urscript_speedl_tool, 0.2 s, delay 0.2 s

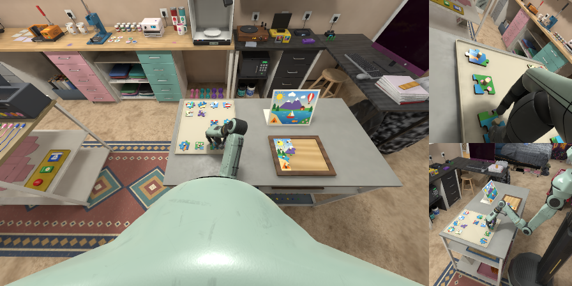R -12 721 461, 0 100 -1, -76 0 65, 11, tips 19 35 148, 21 78 150, 8 52 90, -14 49 80. Base. Head 0 57. Camera 755, -1 84 54, 100 1 0

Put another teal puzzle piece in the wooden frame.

speedl(in_tool([0.000, 0.000, 0.000, 0.00, 0.00, 0.00]), a=5)
rq_move(229)
set_thumb([0.000, 0.000, 0.000])
set_index([0.000, 0.000, 0.000])
set_middle([0.000, 0.000, 0.000])
set_ring([0.000, 0.000, 0.000])
set_base([0.000, 0.000, 0.00])
set_head([0.00, 0.00])
